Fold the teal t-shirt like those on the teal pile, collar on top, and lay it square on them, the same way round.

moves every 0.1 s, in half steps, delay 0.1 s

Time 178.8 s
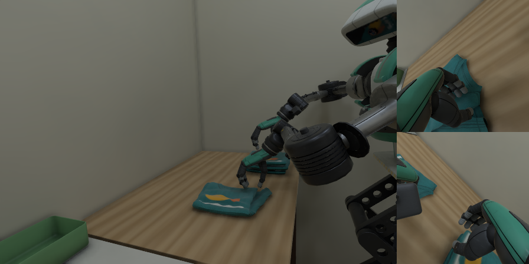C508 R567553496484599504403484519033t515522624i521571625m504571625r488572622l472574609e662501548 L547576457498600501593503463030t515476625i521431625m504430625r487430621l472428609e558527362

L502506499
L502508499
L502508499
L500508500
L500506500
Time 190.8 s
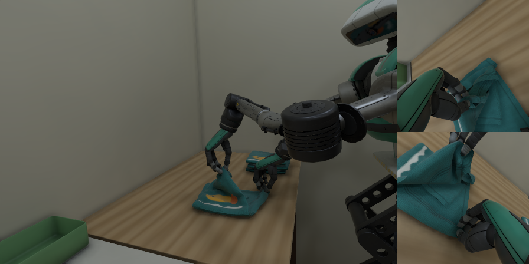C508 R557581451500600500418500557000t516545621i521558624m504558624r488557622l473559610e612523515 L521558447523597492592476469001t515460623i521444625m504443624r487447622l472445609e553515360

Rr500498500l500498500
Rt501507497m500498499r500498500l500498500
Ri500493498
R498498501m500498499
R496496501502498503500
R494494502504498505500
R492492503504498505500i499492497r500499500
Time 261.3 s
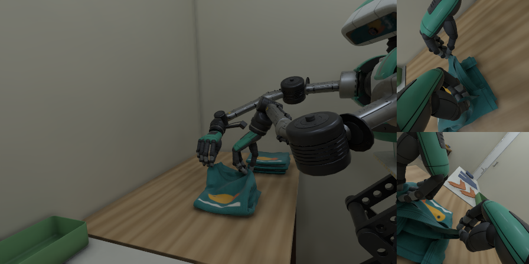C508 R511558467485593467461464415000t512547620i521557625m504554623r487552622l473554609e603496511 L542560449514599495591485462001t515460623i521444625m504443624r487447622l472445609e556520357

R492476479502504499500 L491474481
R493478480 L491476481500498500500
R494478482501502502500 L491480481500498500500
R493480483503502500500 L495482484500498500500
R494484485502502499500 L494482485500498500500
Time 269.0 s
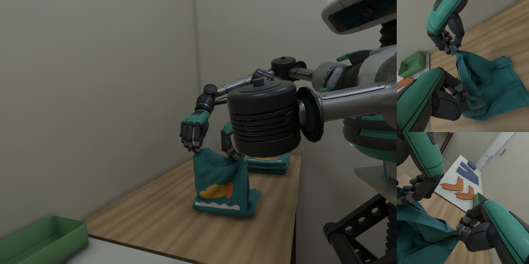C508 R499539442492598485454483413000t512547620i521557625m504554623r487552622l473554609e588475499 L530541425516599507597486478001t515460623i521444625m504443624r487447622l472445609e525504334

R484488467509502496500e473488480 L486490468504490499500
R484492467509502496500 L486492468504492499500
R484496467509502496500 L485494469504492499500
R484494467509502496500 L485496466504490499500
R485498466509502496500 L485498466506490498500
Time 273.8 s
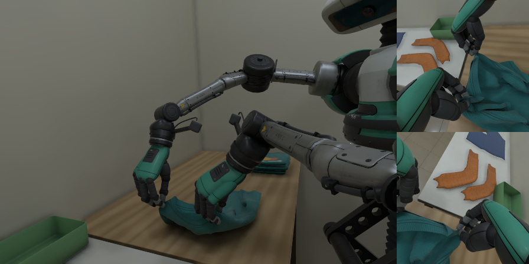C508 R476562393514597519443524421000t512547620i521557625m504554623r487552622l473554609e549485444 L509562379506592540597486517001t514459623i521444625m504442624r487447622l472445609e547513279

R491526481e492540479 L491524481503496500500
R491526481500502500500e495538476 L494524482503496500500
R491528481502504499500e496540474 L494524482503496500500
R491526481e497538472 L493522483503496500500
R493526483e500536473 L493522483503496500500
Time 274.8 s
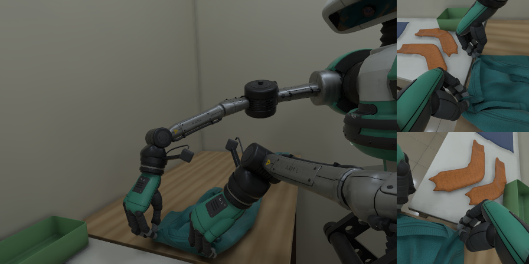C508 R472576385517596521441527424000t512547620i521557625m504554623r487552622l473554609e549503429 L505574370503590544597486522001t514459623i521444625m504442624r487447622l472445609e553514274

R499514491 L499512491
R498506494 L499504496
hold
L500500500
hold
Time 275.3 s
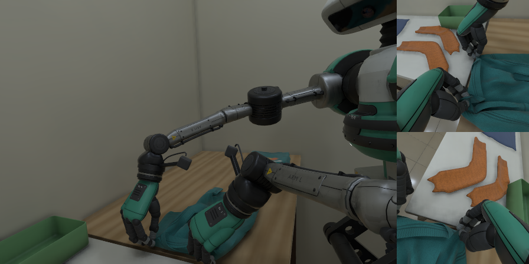C508 R471578383517596522440528425000t512547620i521557625m504554623r487552622l473554609e550506425 L504576369502589545596486523001t514459623i521444625m504442624r487447622l472445609e554514273

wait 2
L499498498
R499500498t505506498i500491497r500501500l500501500 L499498496t503487495i500509497m500503499r500499500l500499500
Rt504496501i500498499m500504501r500506500l499506500 L498500494t502498499i500501499m500498500r500494500l500494500
R499502496t503489503i500502500m500506502r500507500l500506500 L500500493t501505501i500497500m500498501r500493500l501494500
R498498497t503482504i500509500m500511502r501508499l500510500 L501498492t501513501i500490500m500492501r500489500l500489500
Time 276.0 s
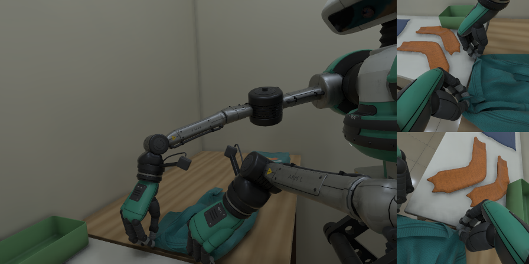C508 R471579383517596522440528425000t513545621i521557625m504555624r487555622l472557609e550507423 L504576368502589545596486523002t515460623i521444625m504441624r487444622l472442609e555514272

R500496497t501488503i500505501m500504501r500505500l500505500 L500496490t500509502i500494501m500498501r500496500l500496500
R500490497t500489501i500508500m500507500r500508500l500508500 L500494490t500510500i500492500m500494500r500493500l500493500
R500484500t500497500i500501500m500502500r500504500l500503500e499498508 L500492490t500508500i500493500m500493500r500492500l500492500
R502478503498500501500t500497500i500503500m500504500r500505500l500504500e493494535 L500490490498502501500
R504476509497502502500l500502500e489486560 L500490493496504501500
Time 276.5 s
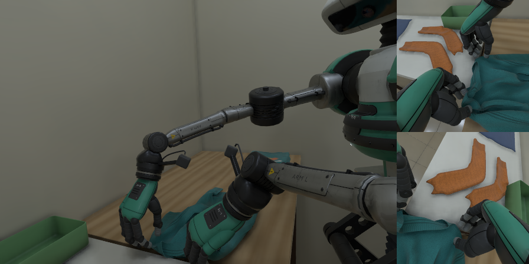C508 R471576382517596521440527425021t515528624i521565625m504565625r488565621l472567609e550506425 L504575365502589545596486523027t515474624i521432625m504432625r487432622l472431610e557512270

R508474511497502502500e491486566 L499488496496506501500
R511472512497502502500r500500501e495490561 L499486496496506501500
R511470512495502504500r500499500e500494557 L500484493494508502500
R511470512495502504500m500499500l500499500e502496553 L501484492492508503500
R514472512495502504500i500499500e502494550 L501484492492510503500
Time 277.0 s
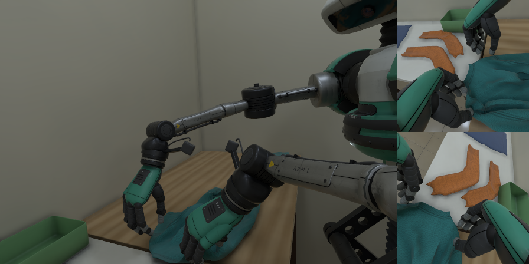C508 R473569385514597518438523425023t515528624i521566625m504567625r488567622l472569609e549503442 L504571363504591540598488517032t515477624i521430625m504430625r487430622l472428610e557509269

R515472517496502501500t500501500m500501500r500499500 L503482493492510503500
R516470523496502501500m500499500 L503480493492510503500
R520476525497500502500m501500500l500499500 L503480493491512501500
R524480527t500505499i500497499m500498500e508466549 L504478495490514503500
R526482528498498501500t500501500i500499500r500499500e509422540 L506478495489514505500
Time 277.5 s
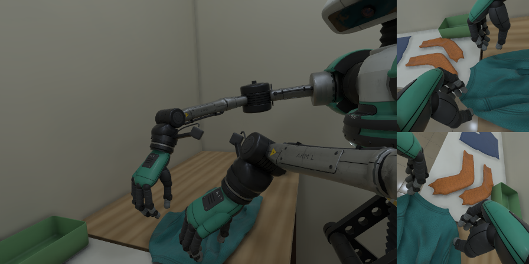C508 R478562390512598515437519425021t515528624i521565625m504566625r488565622l472567610e551498456 L504567361505594532599492508032t515477624i521430625m504430625r487430622l472428610e558507268

R527484537497500502500t500504499i500498500m500499500e514412537 L508478497489518508500
R529488543t500499500m500498500r500499500l500499500e521432539 L508478497485522511500
R533492543496502501500t500503500m500499500r500499500e522450541 L509478499485522511500
R536502546496500501500t500499501m500498500r500499500l500498500e525462544 L513484501486520508500
R534500547t500503500i500498500m500499500e530468548 L511482502487520509500
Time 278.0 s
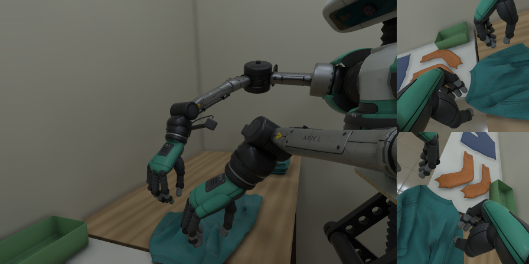C508 R486559400510599512436515425016t515532624i521563625m504564625r488564622l472566610e556481467 L506561360502598520600500490032t515477624i521430625m504430625r487430622l472428610e559505267

R537500547497500502500t500499500i500499500m500499500r500499500e530476548 L510480500487520509500
R540504548m500499500r500499500e534484550 L510482500487518509500e502492499
R538504549497500502500t500499500m500501500r500499500l501499500e535488549 L511482502489516508500
R538506549m500499500r500499500 L511484502490516507500
R541512549497498500500t500501500i500499500r500499500l500499500 L510490500489514505500
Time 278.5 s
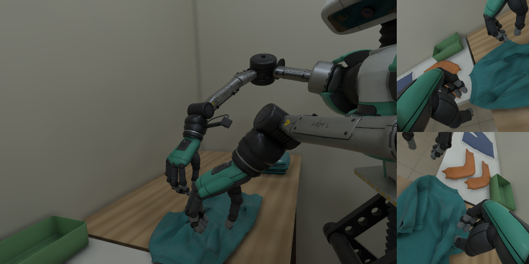C508 R496560413507599509436511424015t515531624i521562625m504563625r488563622l472565610e566476480 L509556360496600509596506473032t515477624i521430625m504430625r487430622l472428610e560503267

R538512546t500504499i500498499 L507490500492512506500
R536510546498498501500t500501500i500499500m500499500r500499500l500499500 L506490501494510505500
R535508544t500504499i500498500 L503494500497506502500
R535510541500498500500t500500501i500500501m500499501r500499500
R534510540500496500500t500503499i500499499m500499499
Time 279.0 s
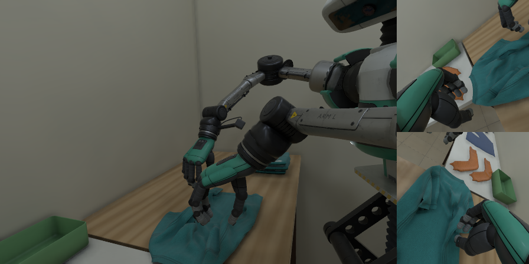C508 R506563426506600507437509423011t515534624i521560625m504561625r488561622l473563610e576477492 L510554359492600503593508464032t515477624i521430625m504430625r487430622l472428610e560502266

R533510538t500499501i500501500m500499500r500499500l500499500
R530510538499498498500i500501500
R529508536t500498501i500502501m500501501
R529508533500498500500t500504499i500498500m500499500
R528508532t500501500i500499500m500499500r500499500
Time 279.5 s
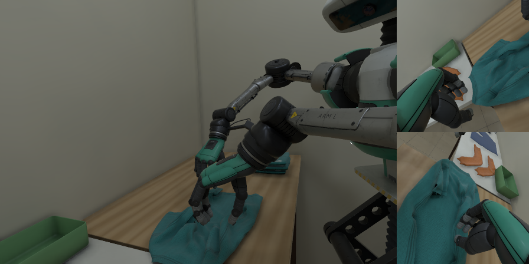C508 R514566436505600507438509422012t515534625i521561625m504561625r488560622l472562609e586480499 L510554359492600503593508464032t515477624i521430625m504430625r487430622l472428610e560502266

R524508530500498500500i500498500
R523508528t500499500l500499500e536528523
R522508526499498498500
R520508525499498498500
R516502523498498501500e532518514
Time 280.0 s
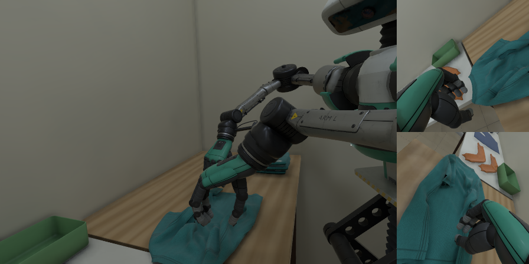C508 R521568443505600506440508420009t515535624i521559626m504559625r488559621l472561609e596485505 L510554359492600503593508464032t515477624i521430625m504430625r487430622l472428610e560503266

R518506521i500499500e532522514
R517506520500498500500m500499500
R515506517
R507502510
L500500500
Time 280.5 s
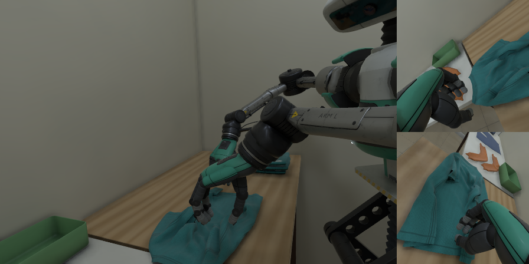C508 R525569449505600506441507420008t515535624i521558626m504559625r488559621l472561609e602489507 L510554359492600503593508464032t515477624i521430625m504430625r487430622l472428610e560502266

Ri500501500
hold
R501500502
R502506503498498501500
R505514506495496504500
R507518510494494505500
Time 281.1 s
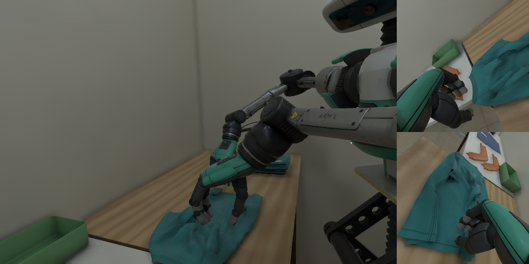C508 R525570449504600505442506419008t515535624i521559626m504559625r488559621l472561609e603490507 L510554359492600503593508464032t515477624i521430625m504430625r487430622l472428610e560502266

R508520511494494505500
R505522511495494504500
R504524509495494504500
R504524505
R502524503
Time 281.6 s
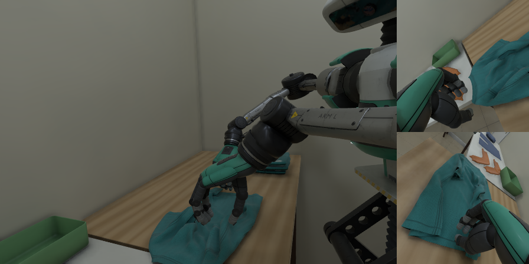C508 R527576452500600500446500416008t515535624i521559626m504559625r488559621l472561609e605493508 L510554359492600503593508464032t515477624i521430625m504430625r487430622l472428610e560502266

R501520502
R501516502
R500510500
hold
hold
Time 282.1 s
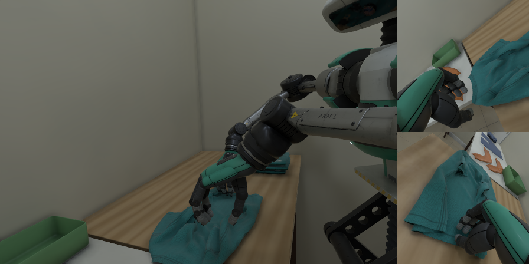C508 R527581452500600500446500416008t515535624i521559626m504559625r488559621l472561609e604495508 L510554359492600503593508464032t515477624i521430625m504430625r487430622l472428610e560502266

hold
R500500500
R500504500
R499506498
R499506498
R500504500
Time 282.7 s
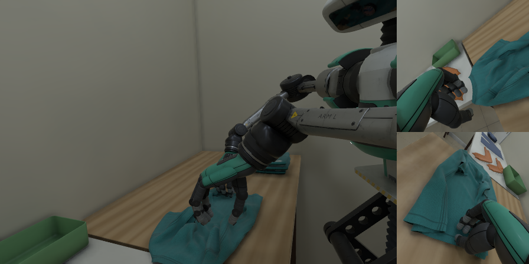C508 R526582452500600500446500416008t515535624i521559626m504559625r488559621l472561609e603495508 L510554359492600503593508464032t515477624i521430625m504430625r487430622l472428610e560502266

hold
R502502503
R505504506
R505504511
R508504514i500499500
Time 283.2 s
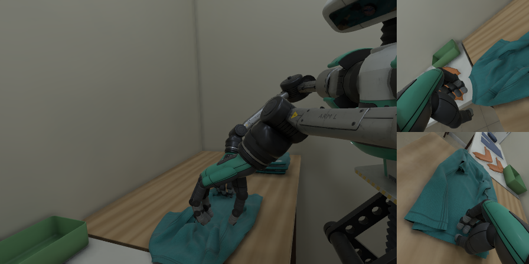C508 R527582453500600500446500416008t515536624i521559626m504559625r488559621l472561609e604495508 L510554359492600503593508464032t515477624i521430625m504430625r487430622l472428610e560502266

R509504516t500499501
R509504516
R509504519t499499501
R510504520
R511504522
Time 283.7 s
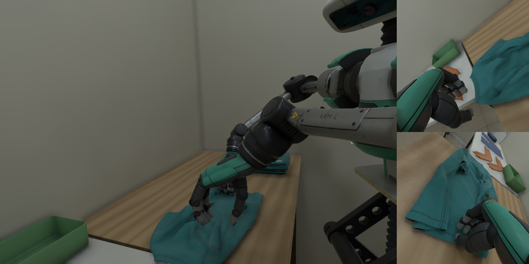C508 R529582457500600500446500416007t515537624i521559626m504559625r488559621l472561609e608496509 L510554359492600503593508464032t515477624i521430625m504430625r487430622l472428610e560502266

R512504523502498499500i500499499
R512504523t500497500
R512504523500500500500
R512504523
R513502525t500497501
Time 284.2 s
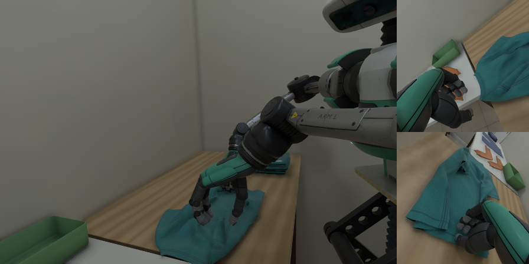C508 R532582463499600500447500415007t515536624i521558625m504559625r488559621l472561609e613496509 L510554359492600503593508464032t515477624i521430625m504430625r487430622l472428610e560502266

R513504525t500497501
R513504528
R513504528t500497501i500500501
R512504526
R513504525
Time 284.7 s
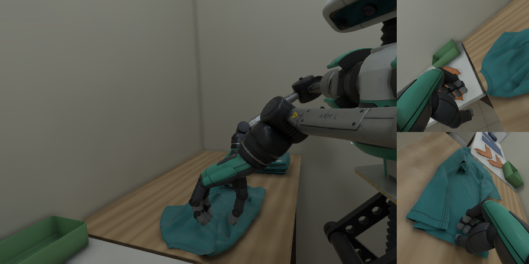C508 R535582469499600500447500415008t515535624i521558626m504559625r488559621l472561609e618497510 L510554359492600503593508464032t515477624i521430625m504430625r487430622l472428610e560502266

R514504527
R514504527i500501500
R513504525
R510504525
R510504525t500497501
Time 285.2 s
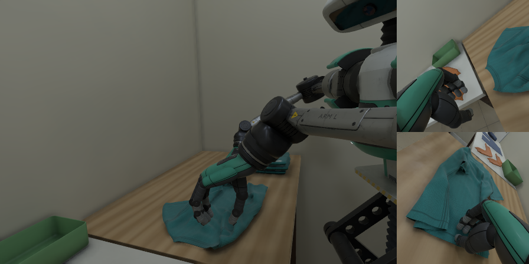C508 R538582476500600500447500415008t515535624i521558626m504559625r488559621l472561609e622497510 L510554359492600503593508464032t515477624i521430625m504430625r487430622l472428610e560502266

R512504523
R511504522
R510504520m499500500
R510504520
R510504517
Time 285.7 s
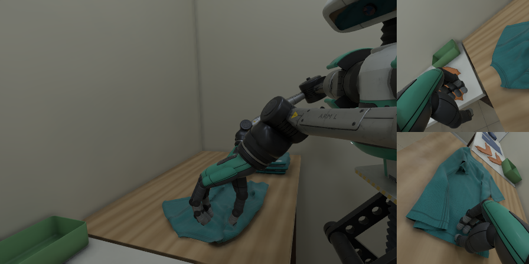C508 R540582481499600500447500415007t515536625i521558626m503559625r488559621l472561609e625497510 L510554359492600503593508464032t515477624i521430625m504430625r487430622l472428610e560502266

R509504516
R509504516t500496500
R508504514m501500500
R505504511i500501499
hold
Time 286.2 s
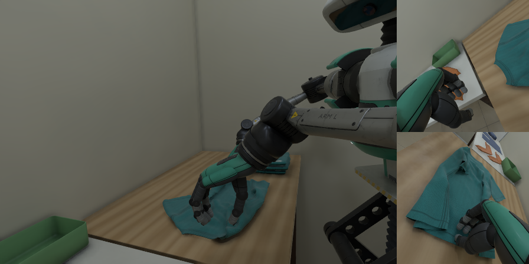C508 R542582484500600500447500415008t515535624i521558625m504559625r488559621l472561609e627497510 L510554359492600503593508464032t515477624i521430625m504430625r487430622l472428610e560502266

hold
Rt500501500i500499500m500499500r500495500l500495500
Rt500507498i500496499m500498499r500494500l500494500
R500496500t501513496i500493499m500496499
R501490502t501510497i500495499m500497499
R503484500t501505498m500499499r499500500l500500499
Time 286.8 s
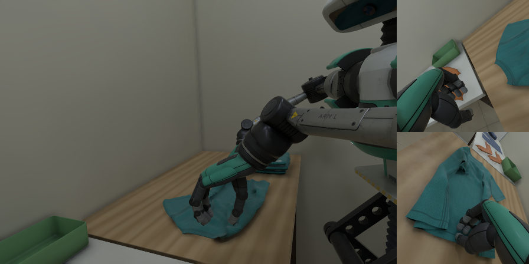C508 R542582485500600500447500415000t516543622i521554624m504556624r488554622l472556610e627497510 L510554360492600503593508464032t515477624i521430625m504430625r487430622l472428610e560502266

R502478499t500497501i500502500m500502500r500503500l500503500
R502472499t499490502i500506501m500506501r500508500l500506500
R502470499t499489503i500507502m500506502r500508500l500507500
R503470500500502500500t499489502i500508501m500507501r500508500l500507500
R504468499498508501500t500493501l500506500
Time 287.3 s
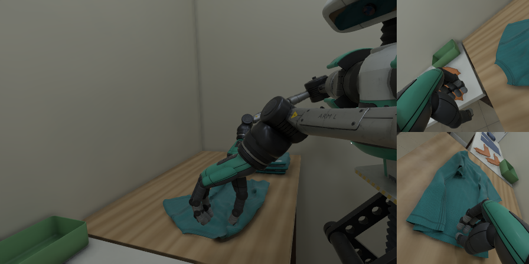C508 R543575484500600500447500415011t515534624i521561625m504561625r487561621l472562609e631497509 L510554359492600503593508464032t515477624i521430625m504430625r487430622l472428610e560502266

R508468497497514502500t500495500i500504500m500505500r500505500l500506500
R510468497495516504500t500496500i500503500l500505500
R509472499495516504500t500496500i500504500m500504500r500504500l500505500
R509474499495516504500t500496500
R509478499497514502500t500496500i500504500m500503500r500503500l500503500
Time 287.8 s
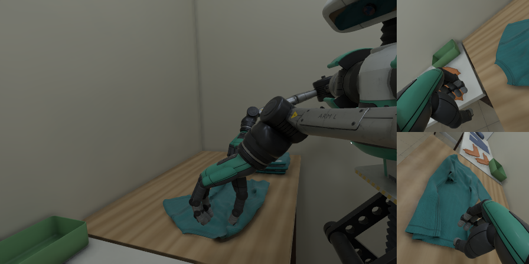C508 R545567484497600497436496423025t515527624i521567625m504567625r487568621l472570609e640497507 L510554359492600503593508464032t515477624i521430625m504430625r487430622l472428610e560502266

R509480499497512502500
R506486498498508501500
R502494499
hold
hold
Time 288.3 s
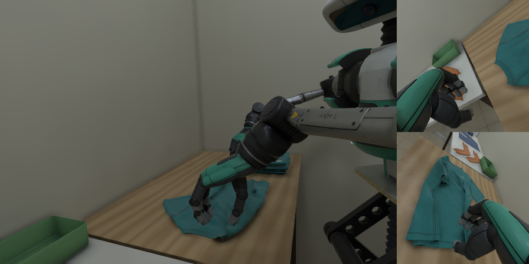C508 R546563483495600496430494428031t514524624i521570625m504570625r487570622l472572609e644497506 L510554359492600503593508464032t515477624i521430625m504430625r487430622l472428610e560502266

hold
R499498498
R494498495 B499498498
R487500489500498500500 B498497496
R482500486 B497495493
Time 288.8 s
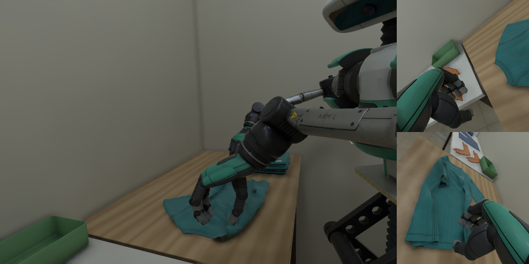C508 R545563483495600496430494428031t514524624i521570625m504570625r487570622l472572609e643497507 L511554361492600503593508464032t515477624i521430625m504430625r487430622l472428610e560502267

R478500479498496501500 B495493491
R472500476 B494492490
R468500474500496500500 B494491488
R464498467500494500500 B493489486
R459500463500494500500 B492488485
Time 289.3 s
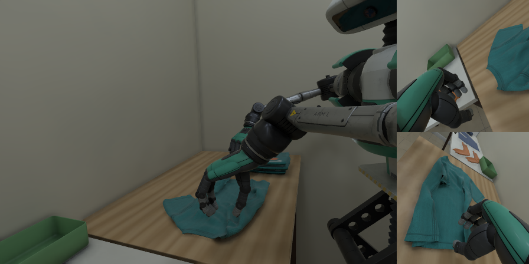C508 R546563483495600495430493428031t514524624i521570625m504570625r487570622l472572609e643496513 L514554369493600504591508460032t515477624i521430625m504430625r487430622l472428610e559502274

R457500462500494500500 B492488484
R456498460500492500500 B492488483
R453498460500492500500 B491487483
R452500458500494500500e441490503 B491487483
R455500459500494503500e441488501 B491487483
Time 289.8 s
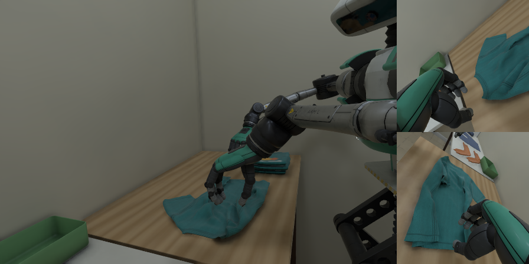C508 R545564483496600495431494428031t514524624i521570625m504570625r487570622l472572609e641495519 L519554381493600504588508454032t515477624i521430625m504430625r487430622l472428610e559502283

R456498460500494503500 B491487483
R457500462500494500500 B492487484
R460498465500494500500 B492489485
R465500469500494500500 B493490486
R469498471501496502500 B494491488
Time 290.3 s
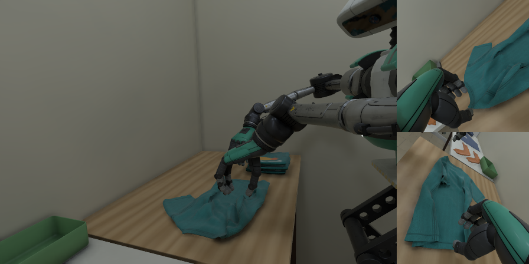C508 R546564483496600495431494428031t514524624i521570625m504570625r487570622l472572609e641493523 L526554393493600504586508449032t515477624i521430625m504430625r487430622l472428610e559502293

R472498476501496502500 B495492490
R477500482 B496494492
R484498485500498500500 B497495494
R490498490 B498497496
R495500496
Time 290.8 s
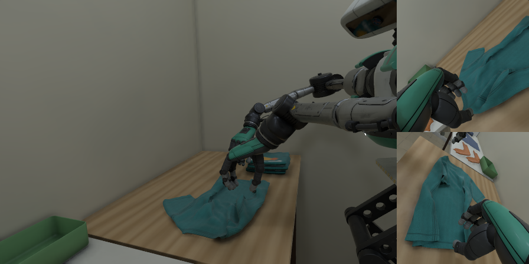C508 R546563483496600495430494429031t514524624i521570625m504570625r487570622l472572609e641493524 L529554398493600505584508447032t515477624i521430625m504430625r487430622l472428610e559502297

R499500498
hold
hold
hold
R500498500
R496496491495500504500
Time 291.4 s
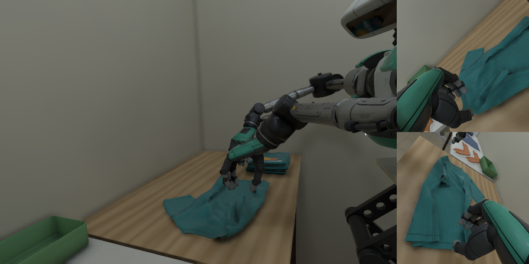C508 R546563483496600496430494429031t514524624i521570625m504570625r487570622l472572609e640493524 L529554398493600505584508446032t515477624i521430625m504430625r487430622l472428610e559502297

R489488478490500510500
R483480466485500516500
R474468454478502524500e503508500
R468458449472504530500e506510501
R462448451470510534500e506514501
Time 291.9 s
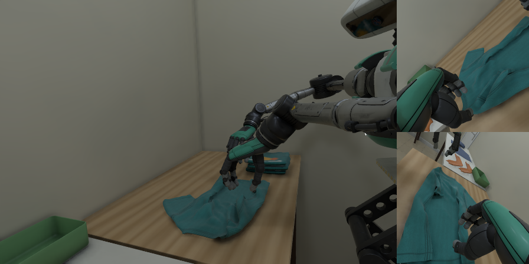C508 R540558474481596482432474432031t514524624i521570625m504570625r487570622l472572609e641495524 L529554398493600505584508447032t515477624i521430625m504430625r487430622l472428610e559502297

R458442459469518535500e508518501
R456442473470528534500e510522500
R457446492472538530500e513522501
R463456510476544522500
R471478528484550512500e514524499
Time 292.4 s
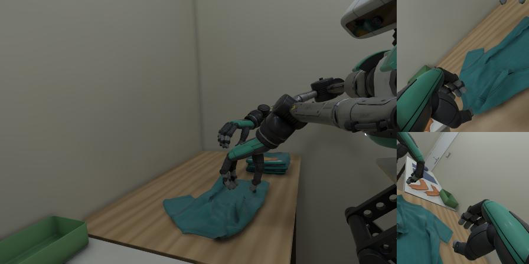C508 R527543467448579468432439460031t515524624i521570625m504570625r487570622l472572609e644500524 L529554398493600505584508447032t515477624i521430625m504430625r487430622l472428610e559502297

R483498542490552500500e516526498
R502526548495550486500e516524498
R522546544501546474500e514522499
R537560537504538465500e514518499
R553570526505530456500e513516498
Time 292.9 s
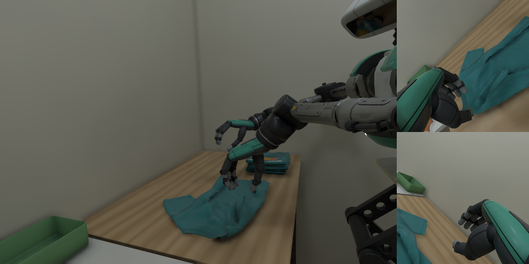C508 R527548479446584489416446498031t515524624i521570625m504570625r487570622l472572609e648506524 L529554398493600505584508447032t515477624i521430625m504430625r487430622l472428610e559502297

R564568513508520453500e510512497
R570562504508512453500e509510499
R568552498505506456500e509508499
R561540495503502463500e507506500
R548528495503498473500e504504499
